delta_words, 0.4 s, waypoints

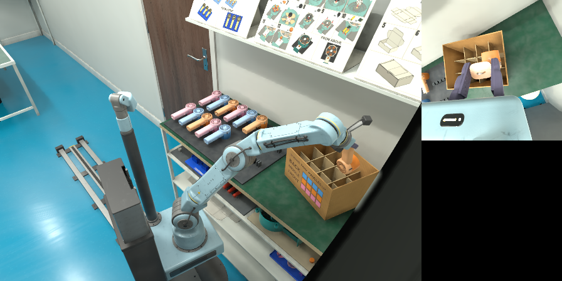R 434 733 844, 67 65 35, 41 6 -91, 35. Base. Camera 1085, -4 63 78, 100 7 0

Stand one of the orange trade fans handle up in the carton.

R right 37 down 138 away 17 tipnear 9 cw 2 tipleft 11 close 35 B500500500
